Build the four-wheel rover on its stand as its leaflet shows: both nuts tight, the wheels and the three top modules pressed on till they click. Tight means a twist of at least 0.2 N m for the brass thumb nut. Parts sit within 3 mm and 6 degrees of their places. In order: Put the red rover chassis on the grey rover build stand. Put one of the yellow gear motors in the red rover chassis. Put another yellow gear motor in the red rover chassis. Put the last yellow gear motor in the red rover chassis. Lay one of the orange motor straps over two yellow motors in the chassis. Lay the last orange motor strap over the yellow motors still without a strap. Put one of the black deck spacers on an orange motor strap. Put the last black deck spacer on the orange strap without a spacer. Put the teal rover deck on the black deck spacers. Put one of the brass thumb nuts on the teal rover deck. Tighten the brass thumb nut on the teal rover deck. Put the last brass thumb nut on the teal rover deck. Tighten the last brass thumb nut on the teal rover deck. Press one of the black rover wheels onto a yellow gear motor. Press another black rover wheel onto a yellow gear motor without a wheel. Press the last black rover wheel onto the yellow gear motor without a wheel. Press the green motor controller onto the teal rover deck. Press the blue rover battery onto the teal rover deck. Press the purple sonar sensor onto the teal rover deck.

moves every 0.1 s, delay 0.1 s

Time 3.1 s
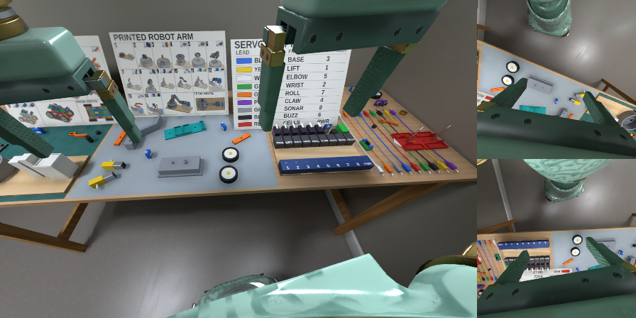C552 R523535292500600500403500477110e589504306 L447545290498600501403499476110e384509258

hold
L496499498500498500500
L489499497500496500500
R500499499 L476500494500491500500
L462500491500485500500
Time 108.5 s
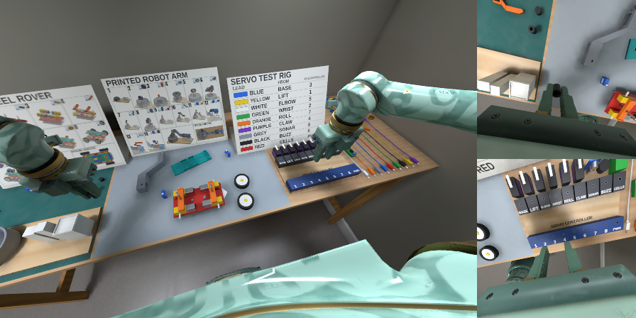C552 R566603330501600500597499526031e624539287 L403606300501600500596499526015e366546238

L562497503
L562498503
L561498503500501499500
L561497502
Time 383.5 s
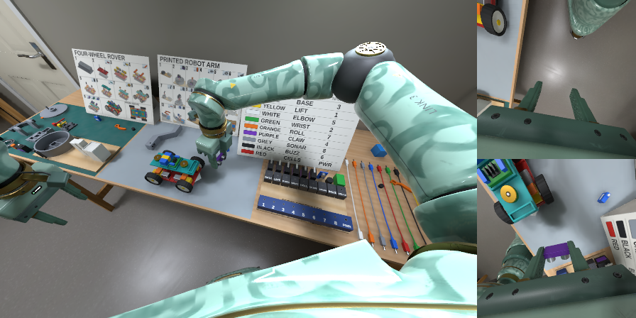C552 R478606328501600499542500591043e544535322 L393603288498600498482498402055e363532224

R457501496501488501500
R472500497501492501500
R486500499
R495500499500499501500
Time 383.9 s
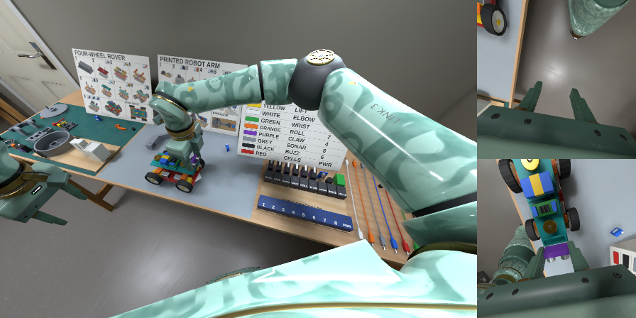C552 R462607327501600501527499596043e532536318 L393603288499600499482498402055e364532224

hold
hold
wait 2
R500499500
R500499501
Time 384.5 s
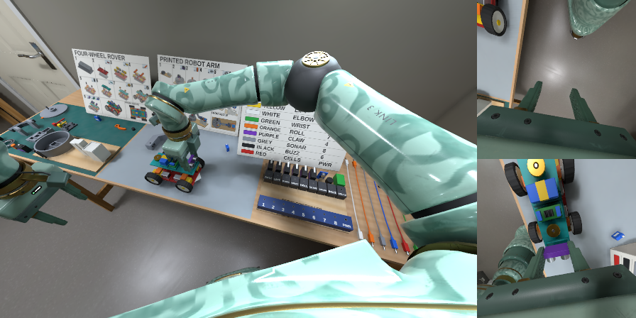C552 R461607327500600500527500596043e532536318 L393603288499600499482498402055e363532224

hold
hold
hold
R500502499
R500504499500499500500
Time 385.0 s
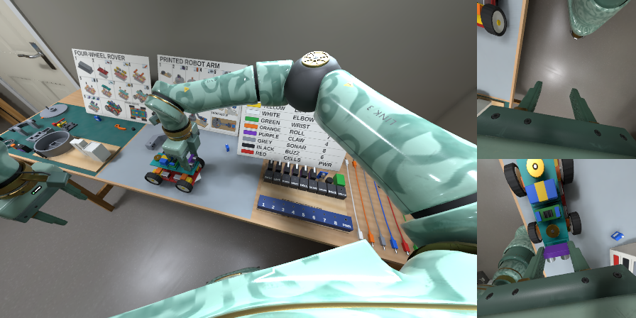C552 R461607327500600500527500596043e531536318 L393603288499600499482498402055e363532224

R500506500
R500507500
R501508500
R501508500
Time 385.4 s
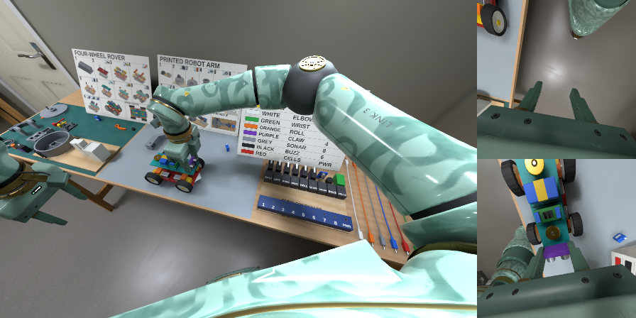C552 R461610328500600500527500596043e531538318 L393603288499600499482498402055e363532224

hold
hold
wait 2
R500503500
R500504500
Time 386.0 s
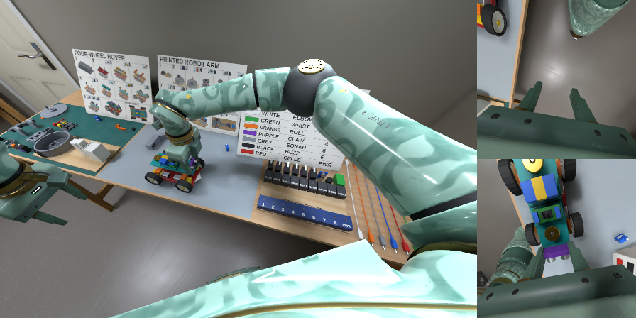C552 R461611328500600500527500596043e531539319 L393603288499600499482498402055e363532224

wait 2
R500502500
R500500500
R500499500
R500497500
hold
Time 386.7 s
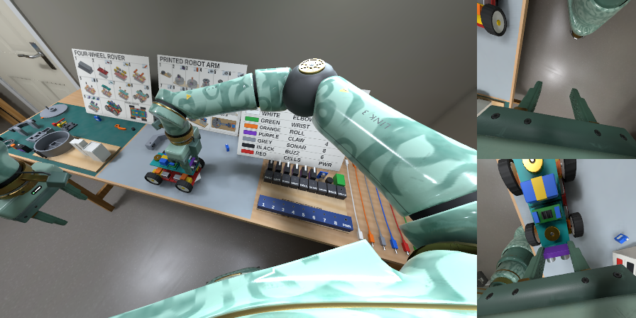C552 R461611328500600500526500596043e531539318 L393603288499600499482498402055e363532224

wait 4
R500499500
R500500500
hold
R500500500500500500514
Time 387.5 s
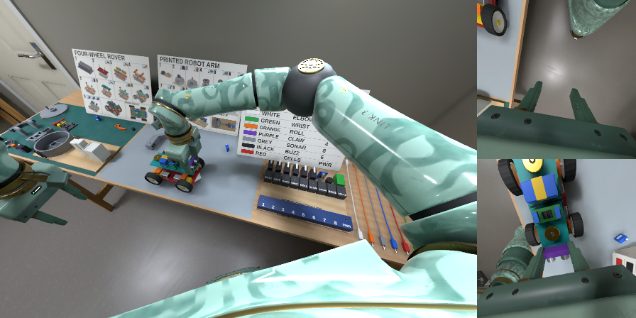C552 R461611328500600500526500596043e531539318 L393603288499600499482498402055e363532224

R500500500500500500512
hold
hold
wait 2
R500484500
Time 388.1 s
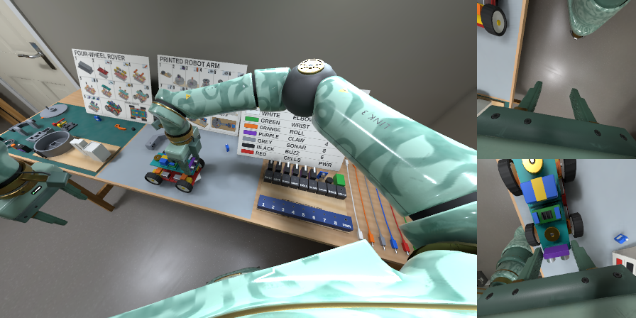C552 R461611328500600500526500596055e531539318 L393603288499600499482498402055e363532224

R500468499
R500453497
R502446494
R505447486
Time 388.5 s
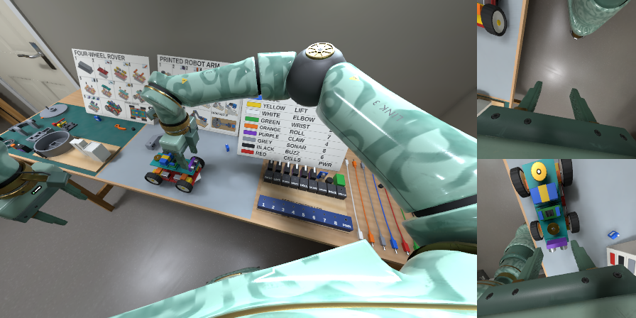C552 R461599327500600500526500596055e532531318 L393603288499600499482498402055e363532224

R508454479
R507468479
R505483484
R503494491
